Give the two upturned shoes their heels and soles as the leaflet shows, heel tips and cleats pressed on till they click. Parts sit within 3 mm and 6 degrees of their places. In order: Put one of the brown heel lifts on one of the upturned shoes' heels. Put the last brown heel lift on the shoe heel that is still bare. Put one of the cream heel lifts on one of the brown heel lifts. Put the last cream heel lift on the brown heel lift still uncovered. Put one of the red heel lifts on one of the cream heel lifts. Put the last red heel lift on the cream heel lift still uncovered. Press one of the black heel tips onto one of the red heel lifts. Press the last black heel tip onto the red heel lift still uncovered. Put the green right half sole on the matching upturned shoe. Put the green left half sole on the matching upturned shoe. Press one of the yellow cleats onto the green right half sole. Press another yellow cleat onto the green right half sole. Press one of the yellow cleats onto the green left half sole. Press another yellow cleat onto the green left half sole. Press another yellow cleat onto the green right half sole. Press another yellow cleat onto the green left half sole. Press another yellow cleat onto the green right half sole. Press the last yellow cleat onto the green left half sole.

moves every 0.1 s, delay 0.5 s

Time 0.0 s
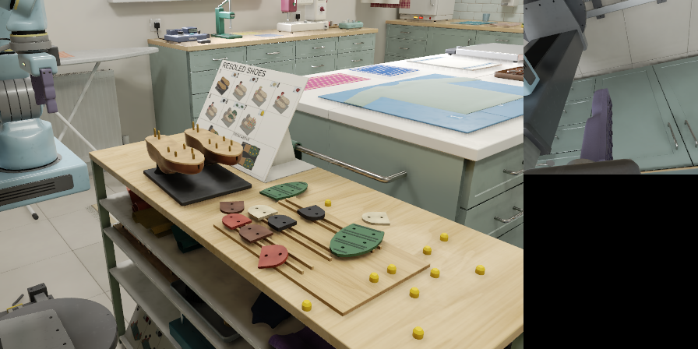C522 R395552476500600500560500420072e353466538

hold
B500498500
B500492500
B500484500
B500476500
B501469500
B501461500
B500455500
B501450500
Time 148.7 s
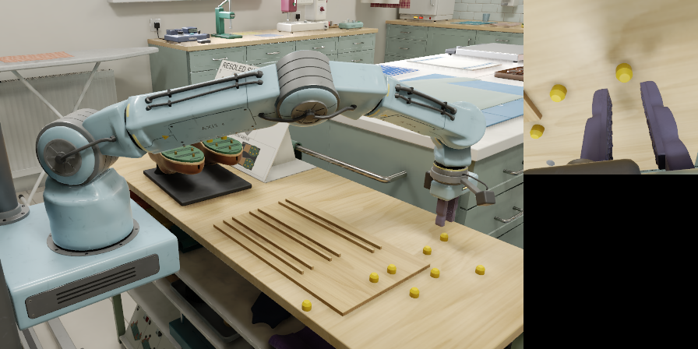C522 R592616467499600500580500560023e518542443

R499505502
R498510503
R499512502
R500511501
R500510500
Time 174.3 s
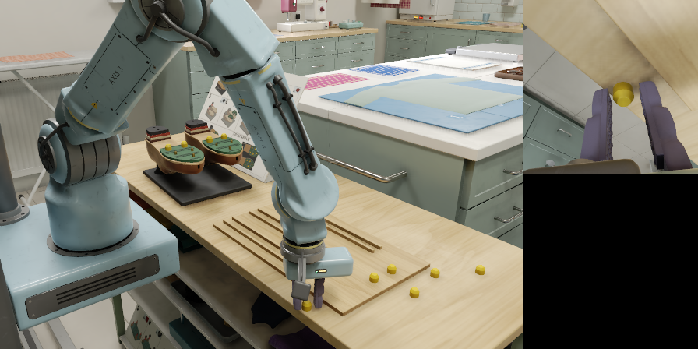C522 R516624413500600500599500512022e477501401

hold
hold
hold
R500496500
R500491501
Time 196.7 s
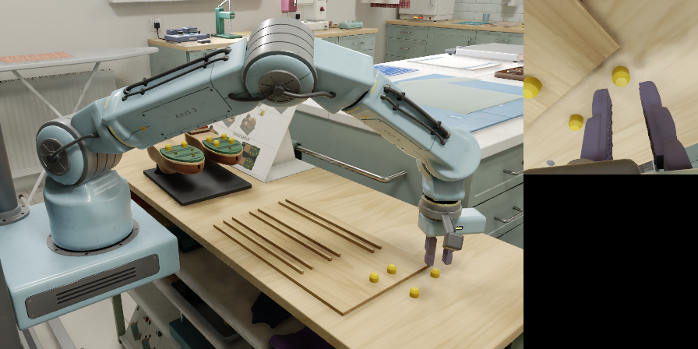C522 R576618436500600500599500512022e507525420

R499508500
R500511500
R500511500e502509495
R500509500e502508496
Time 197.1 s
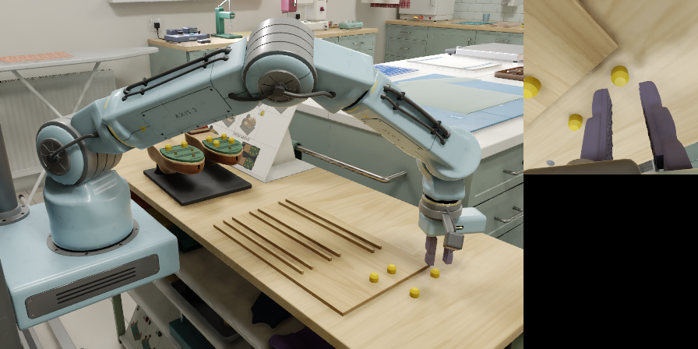C522 R576618436500600500599500512022e507526420

R500507500
hold
hold
R500500499
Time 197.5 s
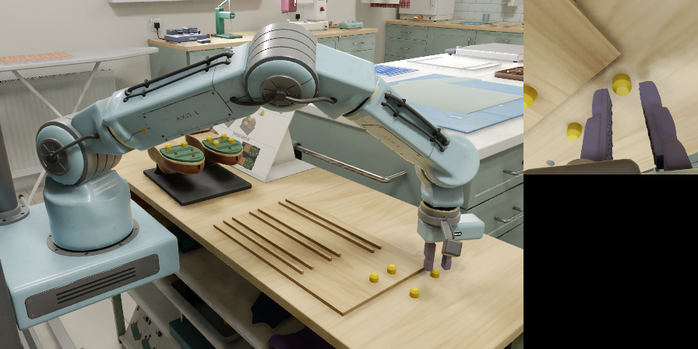C522 R576622436500600500599500512022e507528419

hold
R500500500500500500478
hold
hold
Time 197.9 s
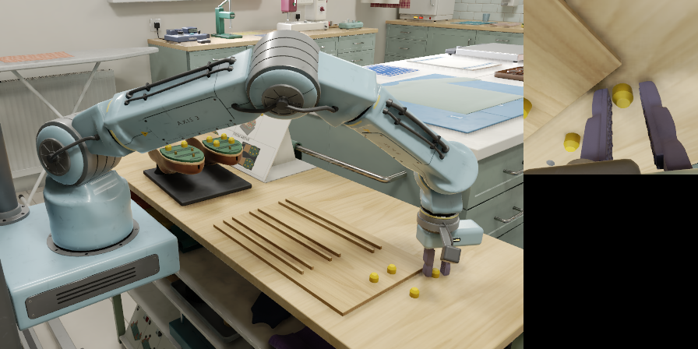C522 R576624436500600500599500512022e508530419

hold
hold
R500496500
R500491500
R498483501
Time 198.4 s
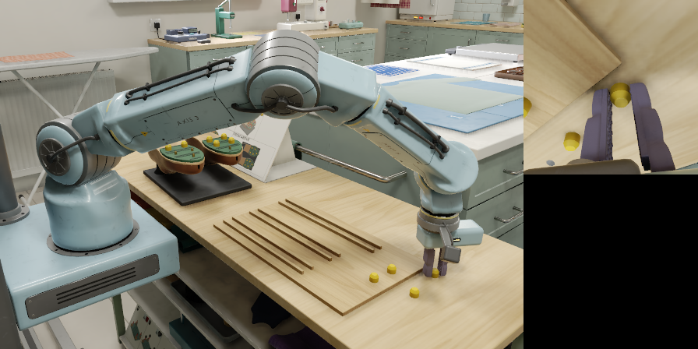C522 R576624436500600500599500512015e508530419

R496478503
R495478504
R494485504
R497492503
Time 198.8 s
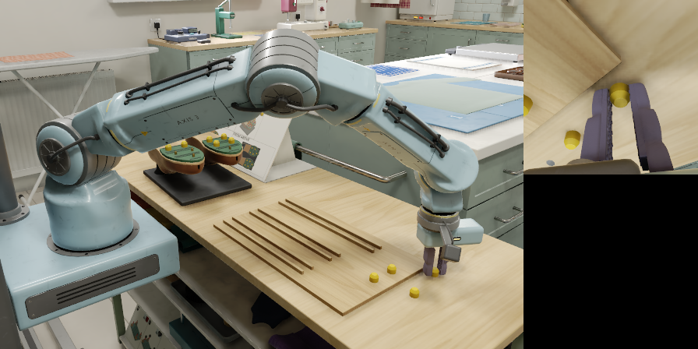C522 R576622436500600500599500512014e507528419

R499497501
hold
hold
R494495505
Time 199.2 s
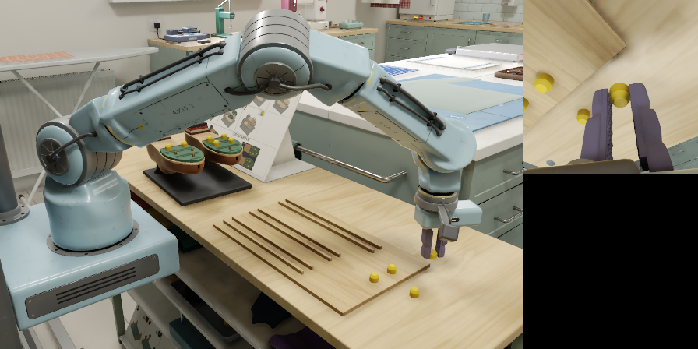C522 R574613438500600500599500512014e504522420

R487489510
R478484517
R471482523
R465482527
R461483530e481470508
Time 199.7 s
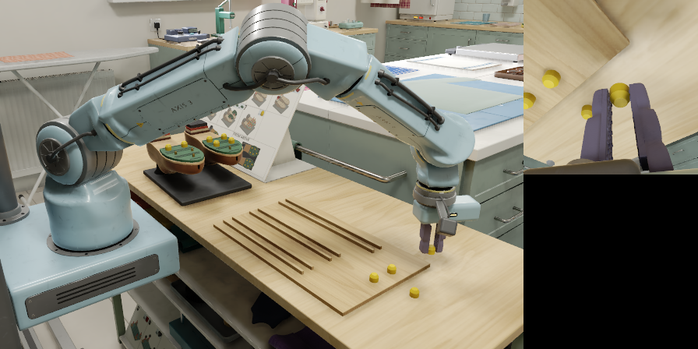C522 R573612438500600500599500512014e504520420

R460485532
R461487531
R460488532
R460490531
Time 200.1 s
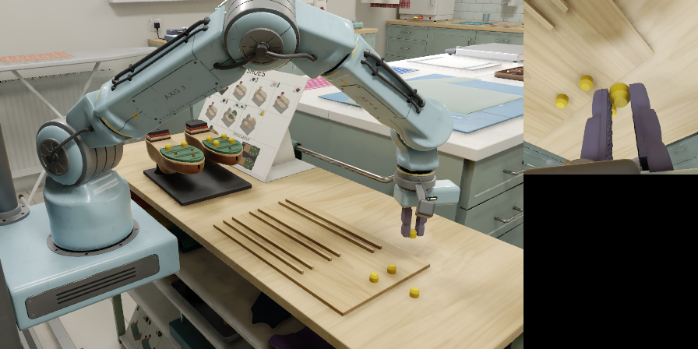C522 R563605447501600500599499512014e497508423

R459491531
R459490532
R460491532e483483517
R460492531e484485517
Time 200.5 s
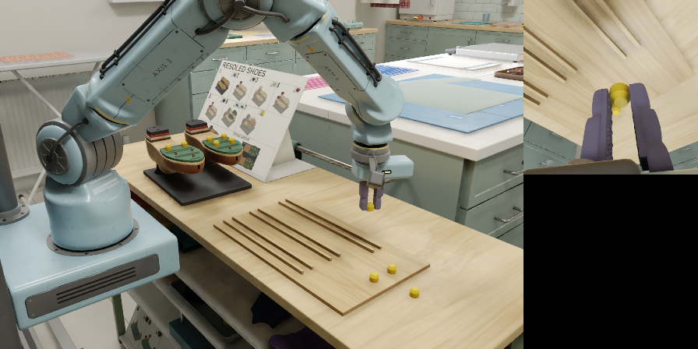C522 R545599461501600500599499512014e488495429

R459493532e484485519
R459493532
R460494532
R460495532
